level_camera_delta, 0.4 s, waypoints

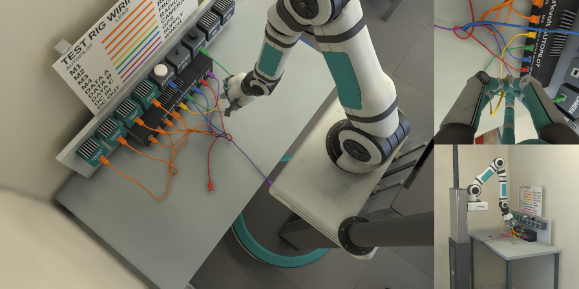R 63 1115 511, -34 91 23, 0 -25 97, 8, tips 0 -11 141, 4 -1 137, 8 8 141, -2 14 142, -11 -10 143. Base. Camera 2126, 2 96 29, 100 -2 0

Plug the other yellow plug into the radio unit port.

R458484522495541533492t500512492i486505488m486483483r509476481l523516480 B500500500
